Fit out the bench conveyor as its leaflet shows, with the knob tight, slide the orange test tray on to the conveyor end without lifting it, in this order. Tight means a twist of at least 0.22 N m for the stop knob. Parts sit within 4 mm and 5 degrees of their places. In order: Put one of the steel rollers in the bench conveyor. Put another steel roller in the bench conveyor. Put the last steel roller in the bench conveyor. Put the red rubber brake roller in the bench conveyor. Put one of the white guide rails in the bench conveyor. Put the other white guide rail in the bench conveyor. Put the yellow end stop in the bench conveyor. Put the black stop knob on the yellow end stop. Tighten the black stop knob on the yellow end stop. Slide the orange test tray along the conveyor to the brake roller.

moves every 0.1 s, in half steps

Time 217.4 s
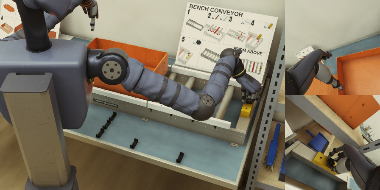C538 R605752560500600500592500460008t501532624i529565626m507545569r490542561l479541556e545710498 L439699638500600500498500400096t515512623i521394624m504394625r487393622l472396602e374693589

Rt512504498i491494498
Rt512506498i491493498
Rt512507498i492492498
Rt510509498i495491498
Rt505499500i496501500
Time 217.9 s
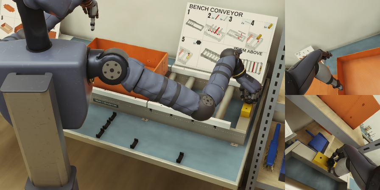C538 R605752560500600500592500460015t514527625i516570626m507545569r490542561l479541556e545710498 L439699638500600500498500400096t515512623i521394624m504394625r487393622l472396602e374693589

Rt503497500i498503500
Rt502495499i499505499
Rt499496499i501503499
Rt491498500i509501500
Rt483504500i516496500
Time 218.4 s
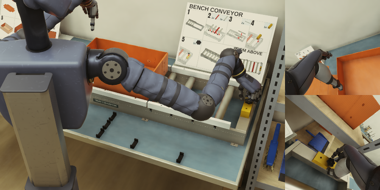C538 R605752560500600500592500460023t514522624i517574626m507545569r490542561l479541556e545710498 L439699638500600500498500400096t515512623i521394624m504394625r487393622l472396602e374693589

Rt481509500i518492500
Rt488510500i511491500
Rt498510500i502491500
Rt506511500i495490499
Rt508511499i493489498
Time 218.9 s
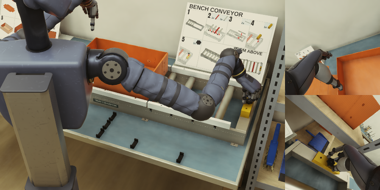C538 R605752560500600500591500460005t498534625i533563626m507545569r490542561l479541556e545710498 L439699638500600500498500400096t515512623i521394624m504394625r487393622l472396602e374693589

Rt508505500i494493498
Rt509504500
Rt510503499i494494497
Rt511504499i493495498
Rt512504498i492495497
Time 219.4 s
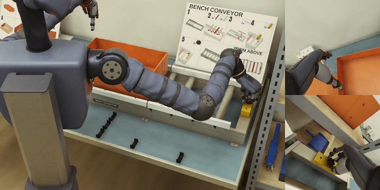C538 R605752560500600500592500460009t502531624i528566626m507545569r490542561l479541556e545710498 L439699638500600500498500400096t515512623i521394624m504394625r487393622l472396602e374693589

Rt512505498i491494498
Rt512507498i491493498
Rt512508498i493491498
hold
Rt506498500i497501500
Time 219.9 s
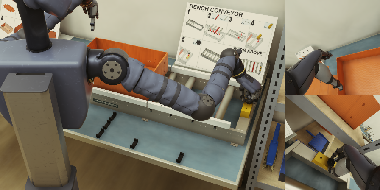C538 R605753560500600500592500460015t512527624i516570626m507545569r490542561l479541555e545710498 L439699638500600500498500400096t515512623i521394624m504394625r487393622l472396602e374693589

Rt505495500i498504500
Rt503495500i498505500
Rt495497500i505503500
Rt486501500i513498500
Rt481507500i518493500
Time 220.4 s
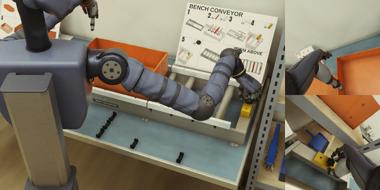C538 R605752560500600500592500460022t510522625i520574626m507545569r490542561l479541556e545710498 L439699638500600500498500400096t515512623i521394624m504394625r487393622l472396602e374693589

Rt484509499i515491499
Rt493510499i506491499
Rt503510500i498490499
Rt508511500i493489498
Rt509506500i494492498
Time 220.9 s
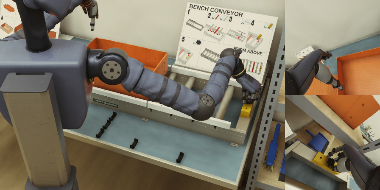C538 R605752560500600500591500460004t498534624i533563626m507545569r490542561l479541556e545709498 L439699638500600500498500400096t515512623i521394624m504394625r487393622l472396602e374693589

Rt508505500
Rt509504500i494494498
Rt511504499i493495498
Rt512503499i491495498
R498500499t514503499i491495498
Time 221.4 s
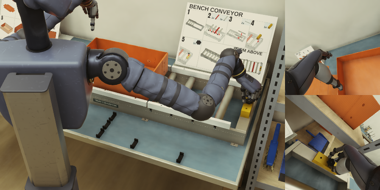C538 R605752560500600500592500460008t501532624i527566626m507545569r490542561l479541556e545710498 L439699638500600500498500400096t515512623i521394624m504394625r487393622l472396602e374693589

Rt515505499i491494498
Rt515506498i492492498
Rt514508498i494491498
Rt510498500i495501500
Rt508496500i497504499
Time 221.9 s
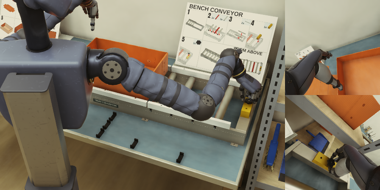C538 R606752560500600500592500460016t511527624i516570626m507545569r490542561l479541556e545710498 L439699638500600500498500400096t515512623i521394624m504394625r487393622l472396602e374693589

Rt506495500i497505499
Rt499496500i502503500
Rt489499500i510500500
Rt482505500i517495500
Rt482509500i517491500
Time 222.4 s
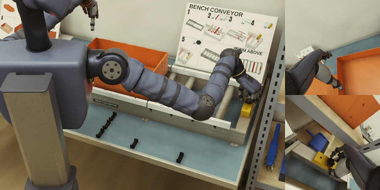C538 R605752560500600500592500460021t506523624i525573626m507545569r490542561l479541556e545710498 L439699638500600500498500400096t515512623i521394624m504394625r487393622l472396602e374693589

Rt490510500i510491500
Rt500510500i501490499
Rt507511499i494489498
Rt508510499i493490498
Rt508505500i494493498
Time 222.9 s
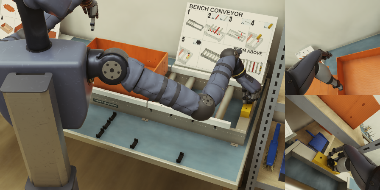C538 R605753560500600500591500460004t498535624i532562626m507545569r490542561l479541556e545710498 L439699638500600500498500400096t515512623i521394624m504394625r487393622l472396602e374693589

Rt509504500i495494498
Rt510503500i493495498
Rt512503499i492495498
Rt514503499i491495498
Rt515504499i491495498
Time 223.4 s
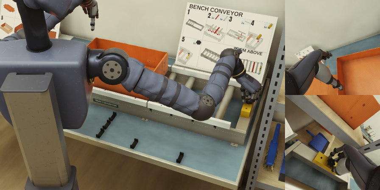C538 R606753560500600500592500460009t500532623i526566626m507545569r490542561l479541556e545710498 L439699638500600500498500400096t515512623i521394624m504394625r487393622l472396602e374693589

Rt516505499i491493498
Rt516506499i492492498
Rt515507499i495491498
Rt510504499i498494498
Rt509498500i499501500
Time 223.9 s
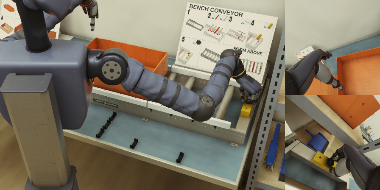C538 R605753559500600500592500460013t508528624i515569626m507545569r490542561l479541556e545710498 L439699638500600500498500400096t515512623i521394624m504394625r487393622l472396602e374693589

Rt509493500i499506500
hold
Rt502496500
hold
Rt498499501i501500500
Rt500501500i500499500
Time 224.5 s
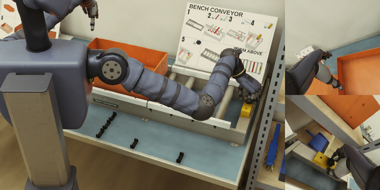C538 R605752560500600500592500460024t516521624i515575626m507545569r490542561l479541556e545710498 L439699638500600500498500400096t515512623i521394624m504394625r487393622l472396602e374693589

Rt499500500i500499500m500500502r500499501l500500501
Rt499499500i500499499m500499505r500500502l500500502
Rm500500502
Rt499497500i500502499m500500502r500500502
Ri500502500m500500501l500499501
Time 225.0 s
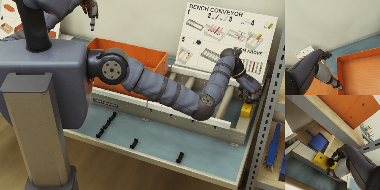C538 R605752560500600500591500460025t515519624i515575625m507544573r490542564l478541557e545710498 L439699638500600500498500400096t515512623i521394624m504394625r487393622l472396602e374693589

R500502500t500498500r500500502
Rr500499502l500498502
R498502499
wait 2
R500500500
hold
R500500500
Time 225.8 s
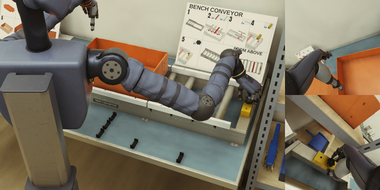C538 R605753560500600500591500460027t515518624i515576625m507544574r490541566l478539560e545710498 L439699638500600500498500400096t515512623i521394624m504394625r487393622l472396602e374693589

R500500500
R500502500
hold
hold
R498500499
hold
hold
R500500500
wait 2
R500498500
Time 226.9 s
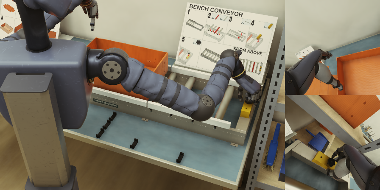C538 R605754560500600500591500460027t515518624i515576625m507544574r490541566l478539560e544710498 L439699638500600500498500400096t515512623i521394624m504394625r487393622l472396602e374693589

R500496500
R500496500
R500496500
R498496499
R498496499
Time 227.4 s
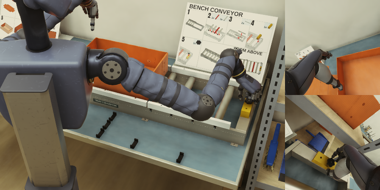C538 R605753560500600500592500460027t515518624i515576625m507544574r490541566l478539560e545710498 L439699638500600500498500400096t515512623i521394624m504394625r487393622l472396602e374693589

R500498500
R500498500
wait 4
Rt500505500i500495500
hold
Rt500505500i500495500
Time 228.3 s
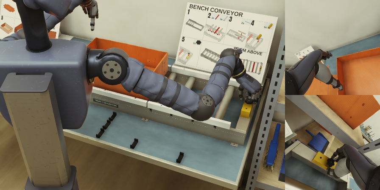C538 R605752560500600500591500460021t515522624i515572625m507544574r490541566l478539560e545710498 L439699638500600500498500400096t515512623i521394624m504394625r487393622l472396602e374693589

Rt500504500i500495500
Rt500504500i500498500
Rt500504500i500501500
Rt500504500i500501500
Rt500503499i501494499
Rt500508498i501489498m500500498r500500498l501501498
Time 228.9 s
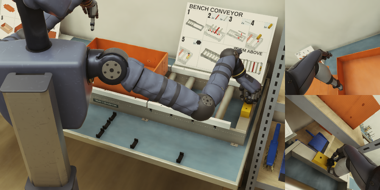C538 R605752560500600500591500460016t515526624i515571625m507544574r490541566l478539559e545710498 L439699638500600500498500400096t515512623i521394624m504394625r487393622l472396602e374693589

Rt501512497i502485497m500500497r500500497
Rm500500497l501501497
Ri502486497m500500497r500500497
Rm500500497r500500497l500500498
Rm500500497l500500498
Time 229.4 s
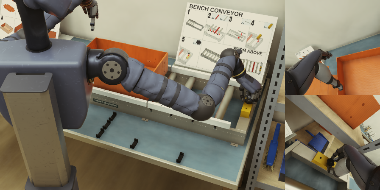C538 R605752560500600500591500460015t515526624i515569625m507544569r490541561l479540556e545710498 L439699638500600500498500400096t515512623i521394624m504394625r487393622l472396602e374693589

Rm500500497r500500497l500500498
hold
Rm500500497r500501497l500501498
hold
Rm500500497r499501498l500501498
hold
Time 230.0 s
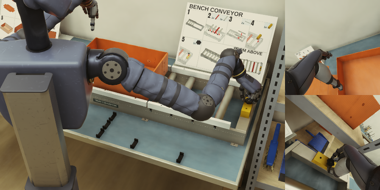C538 R605752560500600500591500460015t515526624i515569625m507544564r490542557l479541552e545710498 L439699638500600500498500400096t515512623i521394624m504394625r487393622l472396602e374693589

hold
Rm500501499r500501499l500501499
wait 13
R499500502500506500500
R500500500500518500500
R500500500500528500500
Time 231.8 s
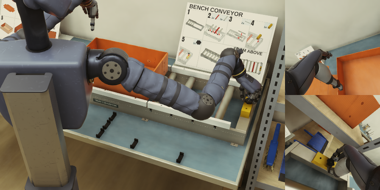C538 R606752560500600500589500454016t514526624i516569625m507545562r490542556l478542551e545710500 L439699638500600500498500400096t515512623i521394624m504394625r487393622l472396602e374693589

R500500500500530500500
R498500499500530500500
R498498499500532500500t506512497r500501500
R498498499500532500500
R498498499500532500500
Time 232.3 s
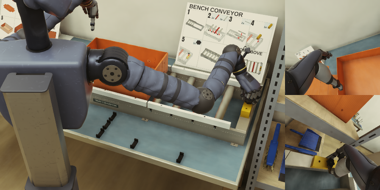C538 R606752560500600500572500431015t511526624i516568625m507545562r490543556l478542551e545710508 L439699638500600500498500400096t515512623i521394624m504394625r487393622l472396602e374693589

R500498500500532500500
R502500501500526500500t508513497i500488497
R502500501500518500500
R500498500500512500500t511513497i500489497
R500498500500510500500
